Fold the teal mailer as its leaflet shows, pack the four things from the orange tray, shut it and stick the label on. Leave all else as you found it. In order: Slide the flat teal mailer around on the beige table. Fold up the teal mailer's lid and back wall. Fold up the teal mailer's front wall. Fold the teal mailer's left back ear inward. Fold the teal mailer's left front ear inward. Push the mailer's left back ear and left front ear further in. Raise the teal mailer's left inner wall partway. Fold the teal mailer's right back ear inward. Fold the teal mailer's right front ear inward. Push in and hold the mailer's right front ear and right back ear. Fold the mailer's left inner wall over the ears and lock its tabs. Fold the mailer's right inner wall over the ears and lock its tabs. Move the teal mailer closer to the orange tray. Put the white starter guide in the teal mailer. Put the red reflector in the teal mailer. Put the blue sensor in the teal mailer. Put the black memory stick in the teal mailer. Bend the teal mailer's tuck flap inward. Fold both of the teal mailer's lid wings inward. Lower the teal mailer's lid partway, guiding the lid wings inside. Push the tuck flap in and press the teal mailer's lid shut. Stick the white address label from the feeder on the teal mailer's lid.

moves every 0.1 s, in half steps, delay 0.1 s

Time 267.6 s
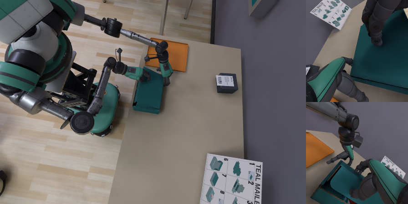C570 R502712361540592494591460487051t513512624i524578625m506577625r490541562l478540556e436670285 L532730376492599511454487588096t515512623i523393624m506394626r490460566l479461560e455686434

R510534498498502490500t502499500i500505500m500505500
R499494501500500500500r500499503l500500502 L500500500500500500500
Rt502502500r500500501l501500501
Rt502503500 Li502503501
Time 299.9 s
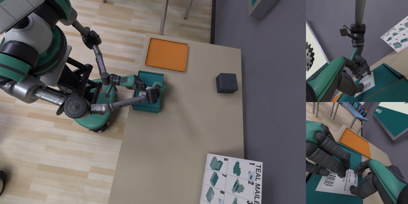C570 R520721344501600501543499590038t515520625i524573626m506574625r491540566l479539559e432663300 L500716348578562490439579508034t515478624i523428626m506429626r490459566l478461559e414713434

R496510496499500501500m500499500 L480498503
R494514494t499497500 L465496505
R494514494499500501500 L459496505
R496514493 L456496505
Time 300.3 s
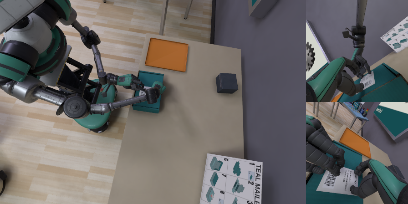C570 R519721344500600500543500590036t514521624i523572625m506573625r491540566l479539559e432663300 L494715348578562490439579508034t515478624i523428626m506429626r490459566l478461559e411715435

L448498508
Rt501496501 L439506508499500499500e474508522
L442524508
Rt502496501m500499501 L453544505499500496500
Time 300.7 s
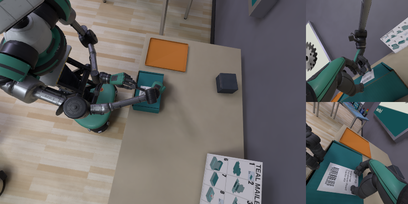C570 R519721343500600500543500590036t514522624i523572625m506573625r491540566l479539559e431663300 L483716350579561489440579508034t515478624i523428626m506429626r490459566l478461559e406716439

Rt502495501 L469560503500500494500
L486562500500500494500
Rm500499500 L501552499501500496500
Rt502495500 L510538496500502497500
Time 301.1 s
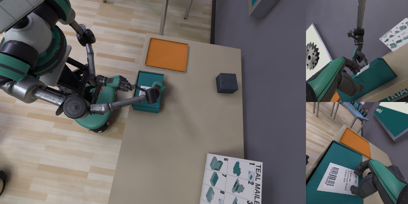C570 R519721343501600500543499590036t514521624i523572625m506573625r491540566l479539559e431663300 L479727351581558489443582508034t515478624i523429626m506429626r490459566l478461559e403717441

Rt503495500m500499500 L518526495
L520518497
hold
R497514494t502496501 L506502500
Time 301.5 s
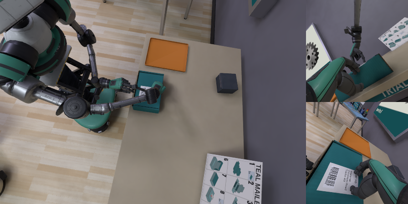C570 R519722343501600500543499590038t515520624i523572625m506573625r491540566l479539559e431663300 L482731350581557489443582508034t515478624i523429626m506429626r490459566l478461559e404717440

Rt502497501
Rm500499501
hold
R494514494499500501500
R490512496499500499500
R479512496t502498501
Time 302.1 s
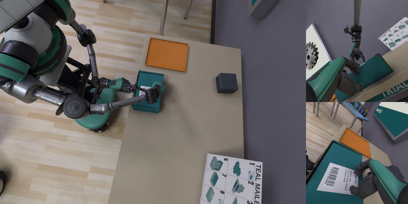C570 R519721343501600500543499590038t515520624i523572625m506573625r491540566l479539559e431663299 L482731350581557488443582508034t515478624i523429626m506429626r490459566l478461559e404717440

R469512498
R463512501 Li501500500
R460512504
R460512504t503498500
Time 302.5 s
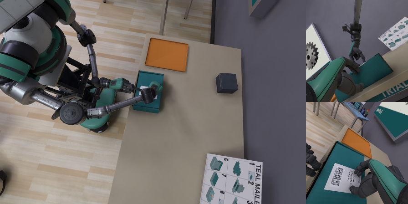C570 R514722344502600499543500590037t514520625i523572625m506571626r491540566l479539559e427664291 L482731350581557488443582508034t515478624i524429626m506429626r490459566l478461559e404717440

R459512502t503499500m500501500
R460512504
R460512504
R459512505t503499500m500501500e480498469
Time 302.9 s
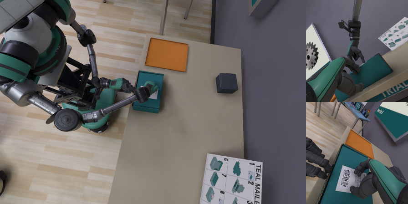C570 R507722345502600500543499590037t515520625i523572625m506571625r491540566l479539559e423664285 L482731350581557488443582508034t515478624i524429626m506429625r490459566l478461559e404717440

R459512502
R462510502t503499500m501502500
R466510503 Lm500499500
R475510503t503499501 Li499499500
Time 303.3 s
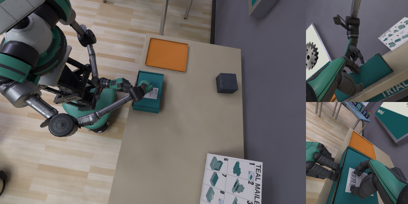C570 R500722345502600499543500590037t515521624i523572625m506573625r491540566l479539559e419664280 L482731350581557489443582508033t515478624i524429626m506429625r490459566l478461559e404717440

hold
R494510500500500500500 Lm500499500
hold
Rm499500500 Lm500499500
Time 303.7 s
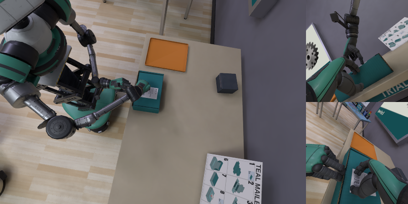C570 R498722346502600499543500590037t515521625i523572625m507574625r491540566l479539559e419664279 L482731350581557489443582508034t515478624i523429625m506429625r490459566l478461559e404717440

Rm499499500 L501500499
Le470506488
L501498499i501499500e439512477
Le422514469
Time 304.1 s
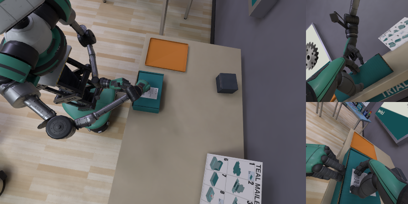C570 R498722346502600499543500590037t515521625i523572625m506573625r491540566l479539559e419663279 L482731350581557488443582508033t515478624i523429625m506429625r490459566l478461559e399718438

Rt503499500 L503498500e423510465
L503500500499498499500m500498500e427506460
R497508500 L501498501i500498500e434500462
R499496499 L487498504e456500485
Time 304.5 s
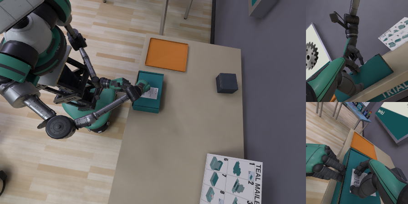C570 R498722346502600499543500590036t515521624i523572625m506572625r491540566l479539559e419663279 L482731350581557489443582507033t515478624i524429625m506429625r490459566l478461559e384720431

R497482497 L472494509m500498501e471500510
R496458496501502499500 L458486526501502501500m500500501
R490440490503506497500t498501500 L457476550503504506500i500501500m500501500
R470444468506518494500 L473466580503508511500
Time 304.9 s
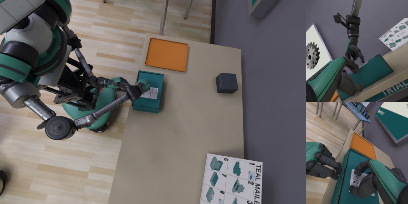C570 R497717345503600500544499590037t518520625i523572625m506573625r491540566l479539559e417661277 L476729353581558488442581508035t515478624i524427625m506427626r490459566l478461559e377719436

R449458446508528489500 L491460599503510514500
R435472429512536484500t499500500 L501456609505510515500
R431478425514538483500e380478423 L502454610506510514500e486474601
R431480425514540486500 L502454610506510514500e505466613
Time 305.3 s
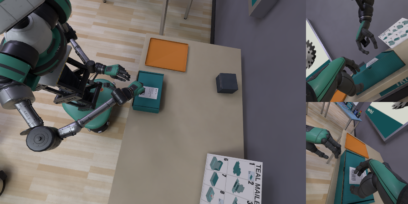C570 R487709334512599505560489579036t516521625i523572625m506573625r491540566l479539559e398657261 L474722373573566485435575514034t515478624i524428625m506428625r490459566l478461559e370716454

R432480429514540486500 L504456609503510511500
R435482432514538486500 L502460605494510492500
R438482435511536486500 L502460599487508468500e413450544
R436482433511536486500 L497472586485518469500e407452524
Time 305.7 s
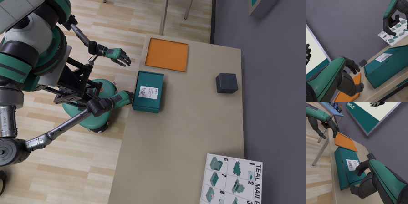C570 R475705320525596509577475558036t515521625i523572625m506573625r491540566l479539559e372652254 L474712395572566479437575519034t515478624i524429625m506428625r490459566l478461559e365706473

R432482429512536484500 L496484571488530489500
R432482426518530490500 L501484562492538503500
R435482429524520495500 L505480561490538507500
R446486440525512497500 L504484554496530510500
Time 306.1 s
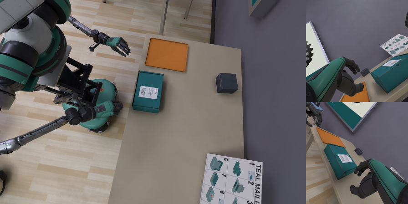C570 R461700306536593512585462536036t515521625i523572625m506573625r491540566l479539559e348643255 L474707408570558459447581524034t515478624i524429625m506428625r490459566l478461559e358696483

R462490455518508495500 L502488538502520513500
R474492467513506496500 L502490527504512513500
R480494469511506497500 L503492525505508515500
R478494468510506496500 L503492528506510517500
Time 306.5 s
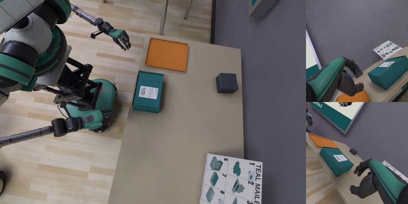C570 R453698297540589521586455525036t515521625i523572625m506573625r491540566l479539559e337638259 L474705416558564450443576532034t515478624i524429625m506428625r490459566l478461559e364684495

R474490469511506494500 L502486538509514522500
R475492474510506493500 L504480548510516527500
R486494486507504496500 L504476545510512524500e529398539
R496500496 L505476544513504518500e506438517
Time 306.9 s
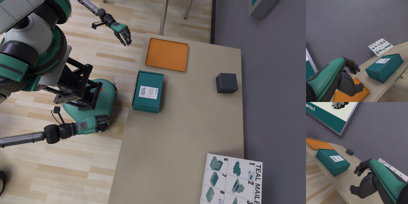C570 R449696292545586525585450519036t515521625i523572625m506573625r491540566l479539559e327646264 L474701424543574449437565541034t515478624i524429625m506428625r490459566l478461559e371663505

L504478545513498515500e487472502
L504482548513496515500e479488499
L502480549513496512500e479496496
L501484545513494510500e481504493
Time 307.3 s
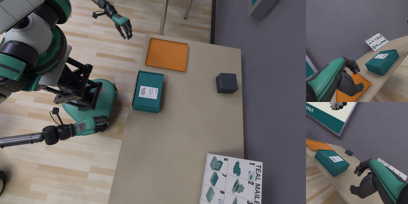C570 R449697292545586525585450519036t515521625i523572625m506573625r491540566l479539559e327646264 L475697434535583457430553547034t515478624i524429625m506428625r490459566l478461559e368659506

L502488527
hold
L500500500
hold
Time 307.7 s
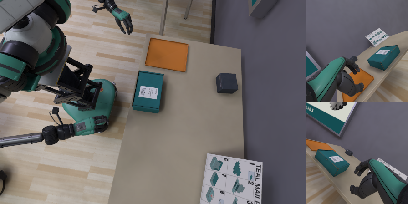C570 R449697292545586525585450519036t515521625i523572625m506573625r491540566l479539559e327646264 L475696438534585460427550547034t515478624i524429625m506428625r490459566l478461559e366660505

hold
hold
hold
L500498500
hold
R501498501
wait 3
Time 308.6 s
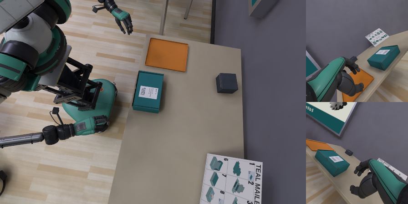C570 R449697292545586525585450519036t515521625i523572625m506573625r491540566l479539559e328646263 L475695438534585460427550547034t515478624i524429625m506428625r490459566l478461559e366660505

hold
hold
hold
hold
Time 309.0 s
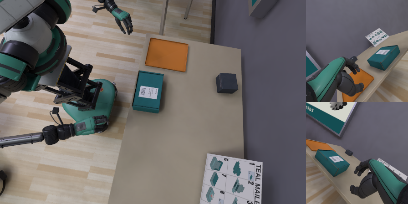C570 R449696292545586525585450519036t515521625i523572625m506573625r491540566l479539559e328646263 L475695438534585460427550547034t515478624i524429625m506428625r490459566l478461559e366660505

hold
hold
hold
hold
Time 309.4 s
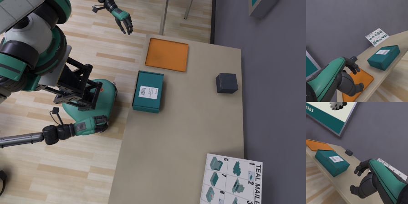C570 R449696292545586525585450519036t515521625i523572625m506573625r491540566l479539559e327646263 L475695438534585460427550547034t515478624i524429625m506428625r490459566l478461559e366660505

done
